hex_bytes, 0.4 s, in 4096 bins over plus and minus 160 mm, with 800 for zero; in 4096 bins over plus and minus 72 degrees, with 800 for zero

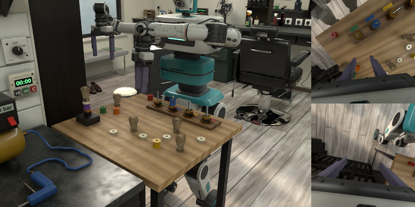R -295 362 1635, 0 100 0, 80 0 -61, 128. L -65 419 1237, -7 100 -4, 46 0 -89, 54. Base. Camera 542, 0 37 93, 100 0 0

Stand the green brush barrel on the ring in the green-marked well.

80080080080080080000049862D8698217B78EE94E800800800
